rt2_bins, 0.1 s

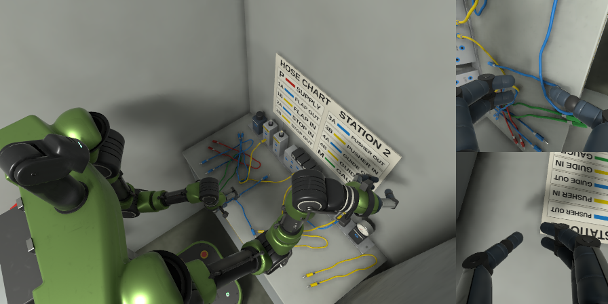R 644 -296 567, 82 0 -57, -15 97 -21, 24, tips 0 -21 145, 12 20 147, -12 20 147. L 388 84 82, 59 0 -81, -80 5 -59, 42, tips 0 30 129, 12 -29 130, -12 -29 131. Base. Camera 212 -380 1277, 22 48 -85, 83 -54 -10

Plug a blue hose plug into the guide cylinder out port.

0 128 128 128 128 128 128 207 128 128 128 128 128 128 128 128 128 130 129 129 136 126 116 170 128 128 128 128 128 128 128 128 128 128 128 128
